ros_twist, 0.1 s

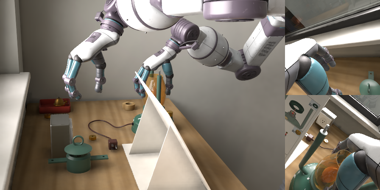R 505 -278 155, 1 0 -100, 98 20 1, 81, tips 22 7 154, 34 109 155, 9 109 154. L 750 74 271, 0 0 -100, -75 -66 0, 61, tips 21 -17 153, 33 -99 155, 9 -99 154. Base. Camera 724 1145 598, -11 -95 -30, -99 11 3

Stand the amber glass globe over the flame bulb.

right_twist: {linear: {x: 0.000, y: 0.000, z: 0.000}, angular: {x: 0.00, y: 0.00, z: 0.00}}
right_gripper: {position: 0.068}
right_thumb: {thumb_x: 0.000, thumb_y: -0.110, thumb_z: 0.000}
right_index: {index_x: 0.009, index_y: 0.061, index_z: 0.000}
right_middle: {middle_x: 0.000, middle_y: 0.061, middle_z: 0.010}
left_twist: {linear: {x: 0.026, y: -0.038, z: -0.096}, angular: {x: -0.01, y: -0.01, z: 0.44}}
left_gripper: {position: 0.074}
left_thumb: {thumb_x: 0.000, thumb_y: 0.040, thumb_z: 0.000}
left_index: {index_x: 0.000, index_y: -0.030, index_z: 0.000}
left_middle: {middle_x: 0.000, middle_y: -0.040, middle_z: 0.000}
cmd_vel: {linear: {x: 0.000, y: 0.000}, angular: {z: 0.00}}
